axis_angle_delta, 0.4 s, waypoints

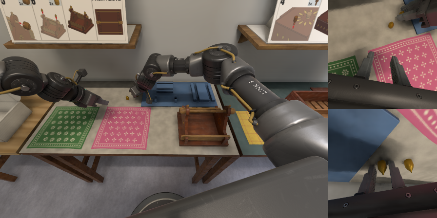R 703 -13 18, 50 28 -82, -49 87 0, 27. L 612 149 97, 40 -41 -82, -71 -70 0, 35. Base. Head -15 50. Camera 125 -20 546, 62 -17 -77, -26 -97 0

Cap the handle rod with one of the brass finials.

right position: 0.0 0.0 0.1; gripper: 2.1
left position: 0.0 0.0 0.0
head: 0.1 -0.1
